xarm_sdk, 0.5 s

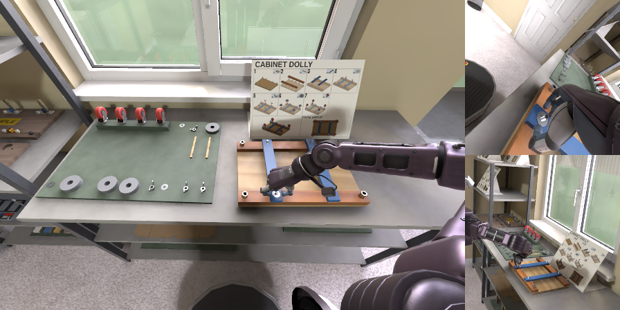R 363 -221 47, 0 0 -100, 26 97 0, 20, tips 14 17 91, 14 61 91, 5 36 62, -9 35 54, -18 33 48. Base. Head -15 49. Camera 126 -23 556, 63 -17 -75, -26 -97 0
arm.set_servo_cartesian([363.0, -221.3, 46.8, -179.9, 0.0, 165.1])
arm.set_gripper_position(206)
arm.move_thumb(13.5, 16.7, 90.5)
arm.move_index(13.9, 61.4, 91.4)
arm.move_middle(5.1, 36.4, 61.9)
arm.move_ring(-8.6, 35.1, 53.7)
arm.move_little(-18.0, 33.4, 48.2)
base.move(0.0, 0.0, 0.0)
head.move(-15.0, 48.9)

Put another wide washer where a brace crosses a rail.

arm.set_servo_cartesian([366.6, -211.7, 81.0, -180.4, -0.1, 163.1])
arm.set_gripper_position(238)
arm.move_thumb(13.6, 14.6, 90.6)
arm.move_index(13.8, 63.8, 91.4)
arm.move_middle(5.2, 36.4, 61.9)
arm.move_ring(-8.6, 34.0, 55.0)
arm.move_little(-18.2, 33.3, 49.8)
base.move(0.0, -0.2, 0.0)
head.move(-14.9, 48.9)
